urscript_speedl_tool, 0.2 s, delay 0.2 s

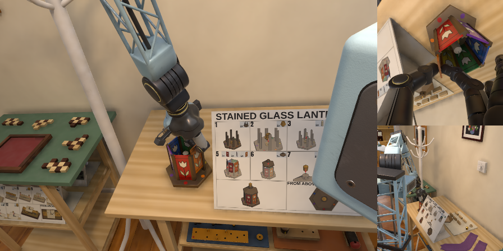R -47 525 598, 14 96 26, -65 -10 75, 1, tips 0 -14 175, 30 110 168, 0 10 178, -30 110 168. Camera 680, -8 60 80, 99 13 0

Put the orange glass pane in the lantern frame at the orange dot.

speedl(in_tool([0.006, -0.003, 0.034, 0.01, 0.00, 0.09]), a=5)
rq_move(255)
set_thumb([0.000, -0.005, 0.001])
set_index([0.000, -0.008, 0.003])
set_middle([0.000, 0.020, 0.002])
set_ring([0.000, -0.013, 0.010])
